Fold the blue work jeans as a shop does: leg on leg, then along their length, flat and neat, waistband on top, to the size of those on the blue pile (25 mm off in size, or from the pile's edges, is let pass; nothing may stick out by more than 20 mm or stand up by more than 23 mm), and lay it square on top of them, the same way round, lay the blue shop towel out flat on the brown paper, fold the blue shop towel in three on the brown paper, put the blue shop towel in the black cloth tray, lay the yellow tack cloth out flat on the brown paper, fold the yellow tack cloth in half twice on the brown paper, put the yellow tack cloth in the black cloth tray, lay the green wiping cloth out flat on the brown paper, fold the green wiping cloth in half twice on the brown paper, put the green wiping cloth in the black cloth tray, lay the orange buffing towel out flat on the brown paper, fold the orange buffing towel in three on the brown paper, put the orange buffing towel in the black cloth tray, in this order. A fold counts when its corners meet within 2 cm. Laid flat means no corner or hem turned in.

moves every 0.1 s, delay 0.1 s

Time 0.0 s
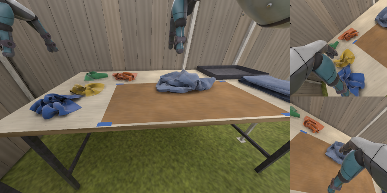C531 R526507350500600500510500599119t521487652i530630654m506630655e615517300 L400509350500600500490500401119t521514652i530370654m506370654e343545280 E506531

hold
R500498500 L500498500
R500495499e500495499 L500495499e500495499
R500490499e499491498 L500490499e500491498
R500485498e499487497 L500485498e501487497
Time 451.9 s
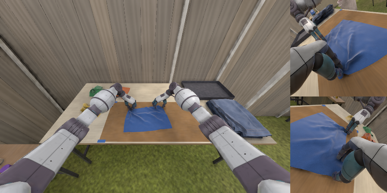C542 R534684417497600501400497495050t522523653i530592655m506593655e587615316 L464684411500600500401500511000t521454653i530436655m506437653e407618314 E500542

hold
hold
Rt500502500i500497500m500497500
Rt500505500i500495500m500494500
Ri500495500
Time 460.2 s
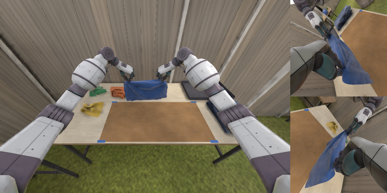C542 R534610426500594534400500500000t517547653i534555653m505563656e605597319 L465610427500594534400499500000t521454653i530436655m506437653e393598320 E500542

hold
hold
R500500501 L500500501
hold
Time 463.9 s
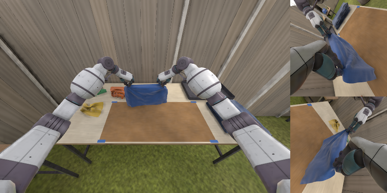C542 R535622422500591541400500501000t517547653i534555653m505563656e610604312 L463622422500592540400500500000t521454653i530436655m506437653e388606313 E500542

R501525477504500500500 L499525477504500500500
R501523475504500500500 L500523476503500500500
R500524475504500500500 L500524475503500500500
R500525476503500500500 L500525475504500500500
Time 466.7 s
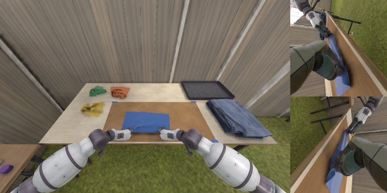C542 R535679347500571570400500501000t517547653i534555653m505563656e639627231 L463678347500571570400500501000t521454653i530436655m506437653e360630231 E500542

R500503490 L499503491
Re498502494 L499501497
L500500500
hold
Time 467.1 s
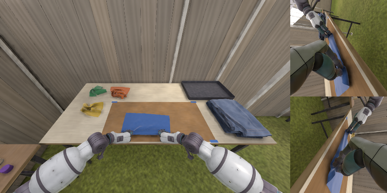C542 R535680344500571571400500501000t517547653i534555653m505563656e639628228 L463679344500571571400500500000t521454653i530436655m506437653e359630228 E500542

hold
hold
R500496503507500500500 L500496503506500500500
R500494506513500500500 L500494506512500500500
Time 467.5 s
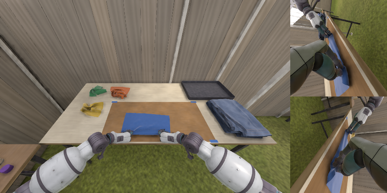C542 R535680344500570571400500501000t517547653i534555653m505563656e638628227 L463679344500570571400500500000t521454653i530436655m506437653e359630228 E500542

R500493505514500500500 L500493505515500500500
R500492505514500500500 L500492505515500500500
R500493505515500500500 L500493505515499500500
R501494505515501500500 L500495505515499500500
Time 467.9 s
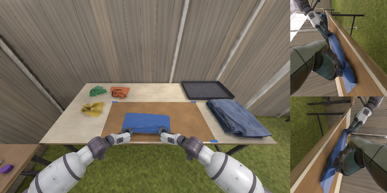C542 R535676348500554584400500500000t517547653i534555653m505563656e636630222 L463675348500554584400500500000t521454653i530436655m506437653e361632222 E500542

R501495504515501499500 L500496504515500500500
R500495503515500499500 L499495503515500500500
R500495503515500500500 L499495503514500500500
R500496503513500500500 L500496503513500501500
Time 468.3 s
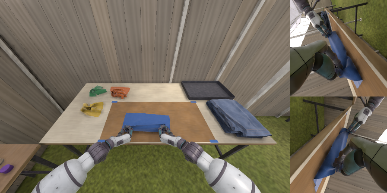C542 R535672350500534594400500500000t517547653i534556653m505564656e632633214 L463672350500534594400500500000t521454653i530436655m506437653e365635214 E500542

R500498502508500500500 L501498502509500501500
hold
hold
hold
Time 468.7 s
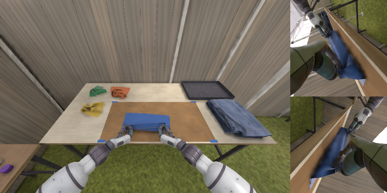C542 R535671351500524597400500500000t517547653i534556653m505564656e629635211 L463671351500524597400499501000t521454653i530436655m506437653e368636211 E500542

hold
Rm502489494 Lt504475490i499519492m500506497
Rt506516494i496498499m501498497 L499500500t502485494i500508496m500498499
R501500500t504493500i497517503m501510498 Lt501507499i499487500m500488500
Rt504476501i497534503m500523501 Lt499522500i499475500m500472502
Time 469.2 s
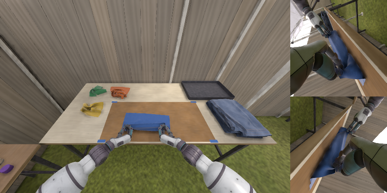C542 R535671351500524597400500500000t517547653i532557653m505565656e629635210 L463671351500524597400499500000t522454653i532436655m506435653e368636211 E500542

Rt505473501i499531501m501527500 Lt500526501i499473500m500476501
Rt502480500i498521500m500519500 Lt500519501i499480500m500481501
Rt500493499i499510498m500509498 Lt500507500i499492499m500493500
Rt500500499i499504499 Lt500501500
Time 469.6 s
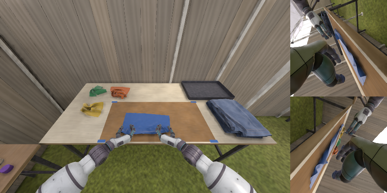C542 R535671351500524597400500500048t522523654i530590655m506591655e629635210 L463671351500524597400499500049t521477653i530408655m506408654e368636211 E500542

Rt500501500m500501500
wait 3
R500500499 L499500500
R501500499
L499500499
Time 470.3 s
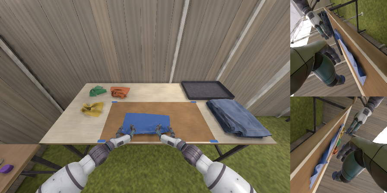C542 R535671350500524597400500500050t521523653i530593654m506593655e629635210 L463671351500524597400499500050t521477653i530408654m506407655e367636211 E500542

hold
hold
L499500500
R502499498 L498500498499500499500
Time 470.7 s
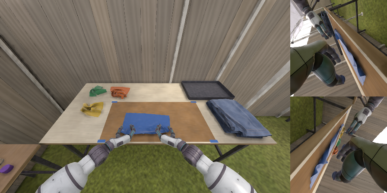C542 R536671350500524597400500500050t521523653i530593654m506593655e630635210 L462671351500524597400499500050t521477653i530408654m506407655e367636211 E500542

R507497493495500500500 L494497493495500499500
R511495488490500500500 L489495488490500500500
R514494486488500500500 L486494486488500500500
R514495485488500500500 L486494486487500500500
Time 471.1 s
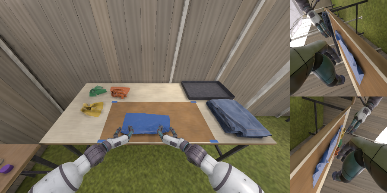C542 R539670347500534594400500500050t521523653i530593654m506593655e634631210 L459670347500534594400500500050t521477653i530408654m506407655e363632211 E500542

R514494486488500500500 L486494486488500500500e480479502
R513493488487500500500e521476507 L486493488488500500500
R511490494485500500500 L489490493485500500500
R507486500484500500500 L493485500484500500500
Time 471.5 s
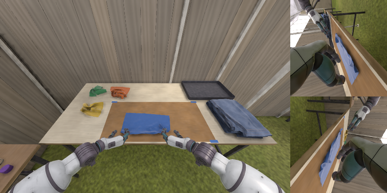C542 R545668340500551586400500500050t521523653i530593654m506593655e644620212 L453667340501551586400500501050t521477653i530408654m506407655e353622212 E500542

R506486503483500500500 L494486504482500500500
R505485504482500500500 L494485504482500500500
R506485504482500500500 L494484503482500500500
R505485503482500500500 L495484503482500500500
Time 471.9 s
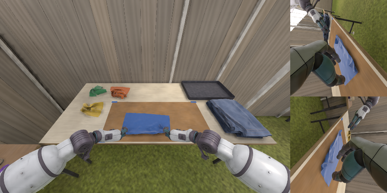C542 R548662340501571570400500501050t521523653i530593654m506593655e652609224 L450662340500571570400500500050t521477653i530407654m506407655e345612224 E500542

R505484503482500501500 L495484503483500500500
R505485503484500501500 L494486503484500500500
R503491502490500500500 L497492502489500499500
L499497502
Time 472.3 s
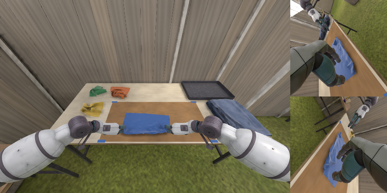C542 R550657340501585552400500501050t521523653i530593654m506593655e656602236 L448656340500586552400499500050t521477653i530407654m506407655e341605237 E500542

hold
hold
hold
hold
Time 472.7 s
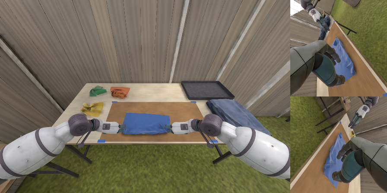C542 R550656340501586550400500501050t521523653i530593654m506593655e656602238 L448656341500587550400500500050t521477653i530407654m506407655e341605239 E500542

R504501516494500501500 L501502516494500500500
R507502530488501501500 L502502532488500500500e520523536
R507503537486501500500 L503502540486500500500
R507504537486501500500 L504503540486500500500
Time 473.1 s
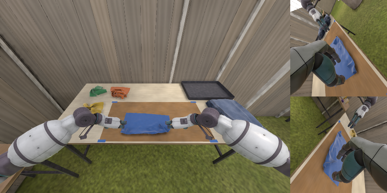C542 R552657348500591541400500502050t522523653i530593654m506593655e654604245 L448657349500592540400500500050t521477653i530407654m506407655e345609247 E500542

R507502536486501500500 L503502537486500500500
R507501533486501500500 L503501535486500500500
R507501533486501500500 L503502535487500501500
R507503534486501500500 L503503537487500501500
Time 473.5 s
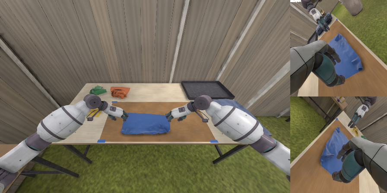C542 R555658362500598520400500503050t522523653i530593654m506593655e645610261 L450658364500598520400500500050t521477653i530407654m506407655e356616266 E500542

R507503536487501500500 L503503537486499500500
R507503533488501500500 L503503534487499500500
R505501520492501500500 L502502521493500500500
hold
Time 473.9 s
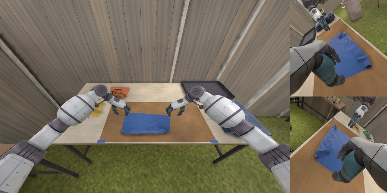C542 R558660375499600501400499504050t521523653i530593654m506593655e635613277 L451660378500600500400500500050t521477653i530407654m506407655e369617284 E500542

hold
hold
hold
hold
